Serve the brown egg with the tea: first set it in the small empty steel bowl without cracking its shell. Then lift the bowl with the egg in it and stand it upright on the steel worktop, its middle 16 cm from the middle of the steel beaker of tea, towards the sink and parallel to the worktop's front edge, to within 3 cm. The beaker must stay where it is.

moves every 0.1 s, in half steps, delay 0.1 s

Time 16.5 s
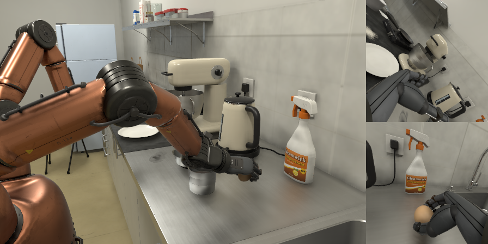C516 R542597451532572561594483471034t513514604i518561605m503560605r490555602e468524381 L449565522595482476472477407081t513510603i518411604m503411605r489410602e374498502

R467438538496488501500
R458456550493482503500
R450472560491478502500
R441486571489474502500
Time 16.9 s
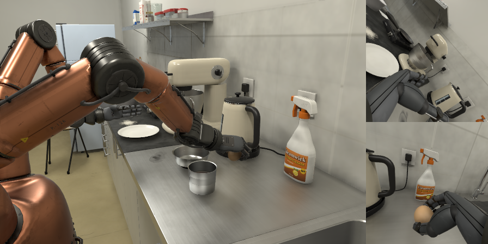C516 R534585461525575562597483482034t513514604i518561605m503560605r490555602e462514383 L448565522595482476472477407081t513510603i518411604m503411605r489410602e374498502

R435494578489470502500
R433498581489468502500e483496537
R432498583489470502500e480498543
R433500581491470502500e474500550
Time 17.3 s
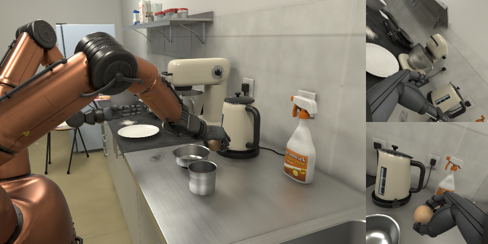C516 R520584478511580559598483505034t513514604i518561606m503560605r490555602e458511391 L449565522595482476472477407081t513510603i518411604m503411605r489410602e374498502

R435506578491472502500e470502553
R444512565491478502500t500512498e474508550
R455522553494486501500e483514541
R469524536498492502500
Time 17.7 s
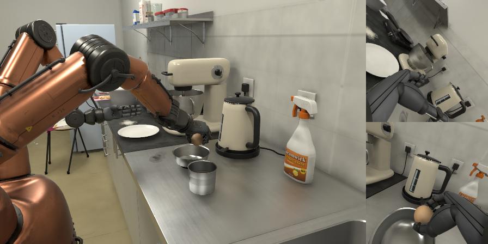C516 R506586493499584555596486524034t513514604i518561606m503560605r490555602e452512402 L448565522595482476472477407081t513510603i518411604m503411605r489410602e374498502

R481520522
R492512508
hold
R500500498
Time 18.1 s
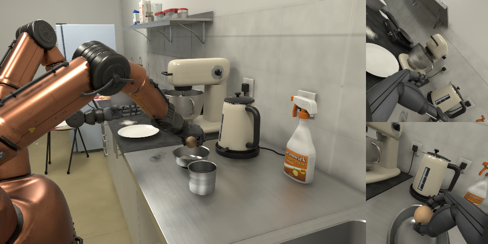C516 R503590497497584554596486526034t512514604i518561606m503560605r490555602e451515406 L448565522595482476472477407081t513510603i518411604m503411605r489410602e374498502

hold
R498502500
R498514502
R498530502
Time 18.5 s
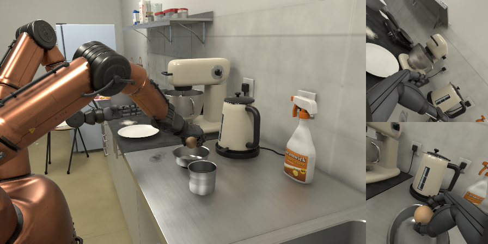C516 R503591497497584554596486526034t512514604i518561606m503560605r490555602e452515406 L448565522595482476472477407081t513510603i518411604m503411605r489410602e374498502

R500540502
R499544504
R497544503
R498538502
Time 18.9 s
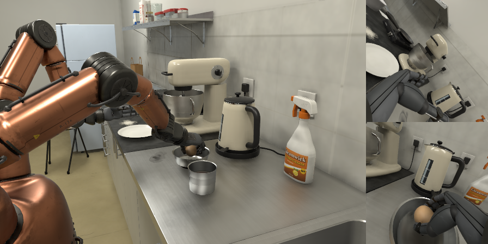C516 R502600498497584554596486526034t512514604i518561605m503561605r490555602e455521407 L449565522595482476472477407081t513510603i518411604m503411605r489410602e374498502

R500526500
R500518500t500509499i500494499m500496499
Rt500503500i500498500m500499500
Rt500499500i500501500m500501500r500501500
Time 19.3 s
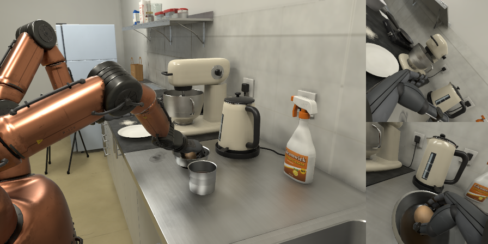C516 R502605498497584554596486526034t512514604i518561606m503561605r490555602e457526407 L448565522595482476472477407081t513510603i518411604m503411605r489410602e374498502

Rt500497500i500503500m500503500r500504500
Rt500495500i500505500m500505500r500506500
R498500500t500494500i500508500m500508500r500513500
Rt501498500i500506500r500510500
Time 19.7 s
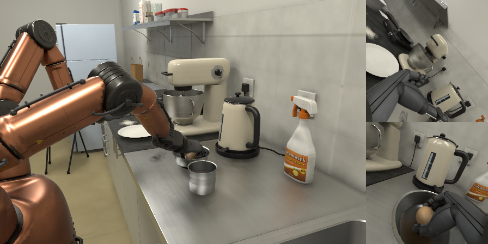C516 R502605498497584554596486526042t512510605i518565606m503564606r489559602e457527407 L448565522595482476472477407081t513510603i518411604m503411605r489410602e374498502

Ri500503500m500504500r500509500
Rr500504500
Rt500501500
hold
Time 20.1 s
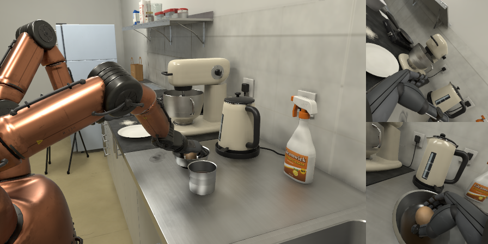C516 R502606498497584554596486526048t513509605i518569606m503570606r489569602e457527407 L448565522595482476472477407081t513510603i518411604m503411605r489410602e374498502

hold
R500496500
R498480500499500496500
R495460497498498491500
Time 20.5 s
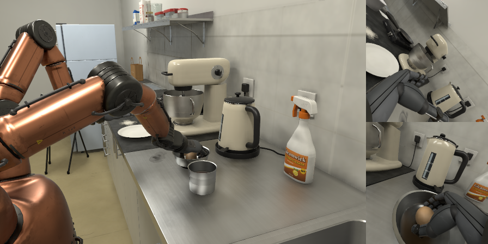C516 R502605498498584554596486526048t513509605i518569606m503570606r489570602e457526407 L449565522595482476472477407081t513510603i518411604m503411605r489410602e374498502

R487440493497498487500
R481430492496498481500t500505500i500496500m500495500r500495500
R474446486493496476500
R468470480492496472500t500505500i500495500m500495500r500495500
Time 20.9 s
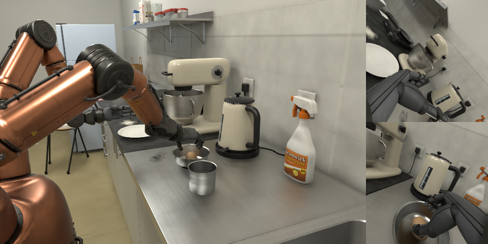C516 R500594497505585553593477527046t513510605i518569606m503569606r489569602e453517406 L448565522595482476472477407081t513510603i518411604m503411605r489410602e374498502

R464488478491496467500t500501500i500499500m500499500r500497500
R460498479491496465500t500505499i500496499m500498499
R458502478491496465500t500502500i500498500m500498500
R458504476491494467500t500503500i500497500m500498500
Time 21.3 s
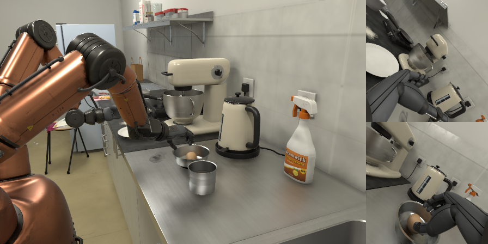C516 R492590492526584547583455533036t513515604i518564605m503564605r489564602e449511405 L448565522595482476472477407081t513510603i518411604m503411605r489410602e374498502

R462504477492494470500t500499500i499500500m501500500
R466504480494496470500t500499500i499500500m501500500
R475510484495498478500t500499500i500501500
R483512492497498487500
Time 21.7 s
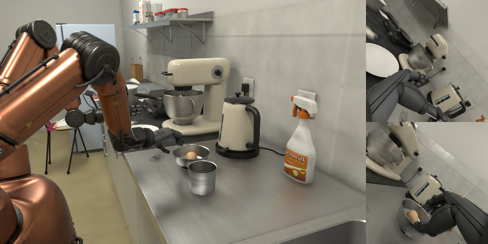C516 R484591487544579544570440538035t513516604i517563605m504563605r489563602e446510409 L448565522595482476472477407081t513510603i518411604m503411605r489410602e374498502

R493508496m499500500
hold
hold
R488494489
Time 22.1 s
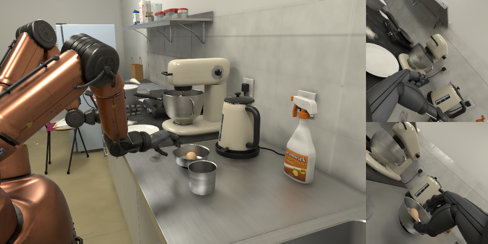C516 R483592486546577544567438539035t513515604i518563605m503563605r489563602e445511411 L448565522595482476472477407081t513510603i518411604m503411605r489410602e374498502

R477490483
R481494485
R490504492
R497506495
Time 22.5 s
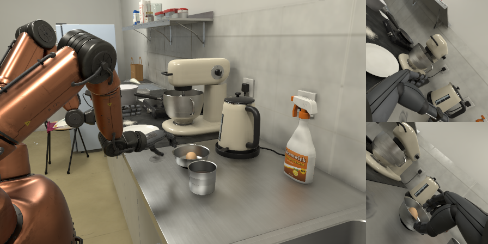C516 R480591484546577544567438539035t513515604i518563605m503563605r489563602e444509410 L448565522595482476472477407081t513510603i518411604m503411605r489410602e374498502

hold
hold
hold
R507498506
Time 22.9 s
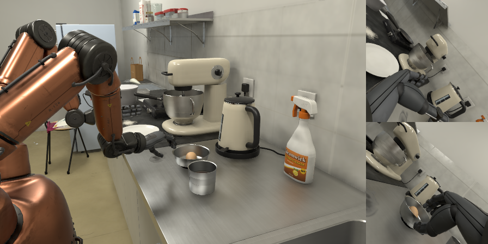C516 R480592483546577544568438539035t513515604i518563605m503563605r489563602e444509410 L448565522595482476472477407081t513510603i518411604m503411605r489410602e374498502

R516496512
R514502511
R508508508
R505506503
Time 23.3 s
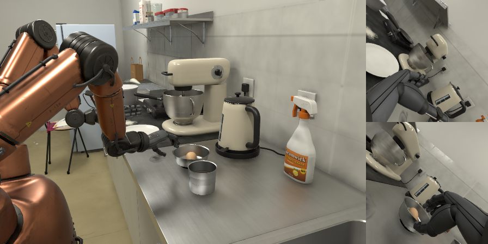C516 R482592485546577544568438539035t513515604i518563605m503563605r489563602e444510410 L448565522595482476472477407081t513510603i518411604m503411605r489410602e374498502

R502502500
hold
hold
R507512504
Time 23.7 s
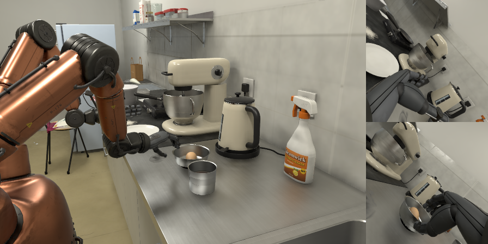C516 R482593485546577544568438539035t513515604i518563605m503563605r489563602e445511411 L448565522595482476472477407081t513510603i518411604m503411605r489410602e374498502

R515526507t500505500i500494500m500495500r500495500
R520534511
R518534510i500494500m500495500r500494500
R514530509t500504500i500494500m500495500r500494500
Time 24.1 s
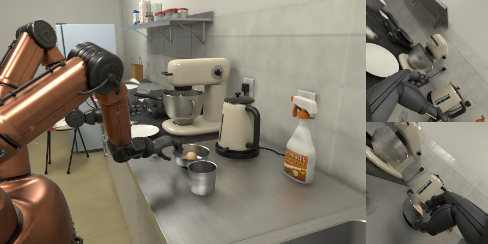C516 R486599487546577543568438539027t513519604i518558606m503559605r489559602e446516413 L449565522595482476472477407081t513510603i518411604m503411605r489410602e374498502

R513524507t500504500i500494500m500495500r500494500
R507514504i500494500m500495500r500494500
Rt500504500i500494500m500495500r500494500
Rt500504500i500494500m500495500r500494500
